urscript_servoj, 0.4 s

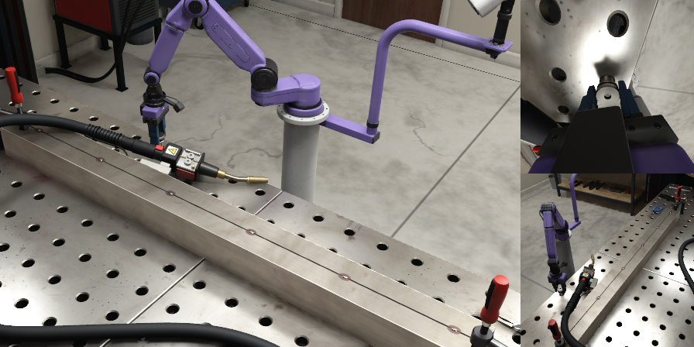R joints 34 22 37 118 0 26 15, 300 -350 41, 0 0 -100, -94 -34 0, 40. Camera 1599 945 1186, -67 -46 -58, -58 82 2
servoj([0.5928, 0.3762, 0.6396, 2.0560, -0.0028, 0.4497, 0.2594])
rq_move(145)

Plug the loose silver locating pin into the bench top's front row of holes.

servoj([0.5939, 0.3752, 0.6686, 2.0548, 0.0091, 0.4224, 0.2477])
rq_move(173)
